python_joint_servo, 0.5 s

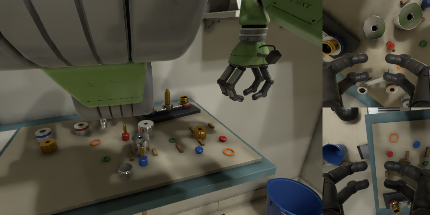R joints -11 -45 84 74 120 148 41, 385 -139 139, 0 0 -100, 0 100 0, 26, tips 19 -21 131, 18 21 131, -18 21 130, -18 -21 130. L joints -4 -1 44 70 60 -147 25, 515 166 102, 1 0 -100, -78 63 -1, 27, tips 19 22 130, 18 -21 130, -18 -21 130, -18 21 130. Torso joints 808. Base. Camera -35 187 336, 89 -21 -41, -24 -97 -3
right.servo_j([-0.188, -0.787, 1.459, 1.291, 2.092, 2.582, 0.711])
right.gripper.move(0.026)
right.move_thumb(0.019, -0.021, 0.131)
right.move_index(0.018, 0.021, 0.131)
right.move_middle(-0.018, 0.021, 0.130)
right.move_ring(-0.018, -0.021, 0.130)
left.servo_j([-0.073, -0.018, 0.761, 1.230, 1.039, -2.568, 0.432])
left.gripper.move(0.027)
left.move_thumb(0.019, 0.022, 0.130)
left.move_index(0.018, -0.021, 0.130)
left.move_middle(-0.018, -0.021, 0.130)
left.move_ring(-0.018, 0.021, 0.130)
torso.move(0.808)
base.move(0.000, 0.000, 0.000)

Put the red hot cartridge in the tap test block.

right.servo_j([-0.189, -0.784, 1.456, 1.291, 2.093, 2.580, 0.713])
right.move_thumb(0.019, -0.022, 0.131)
right.move_index(0.018, 0.022, 0.131)
left.servo_j([-0.013, -0.137, 0.771, 1.316, 1.018, -2.543, 0.418])
left.move_thumb(0.019, 0.022, 0.131)
left.move_index(0.018, -0.022, 0.130)
left.move_middle(-0.018, -0.020, 0.130)
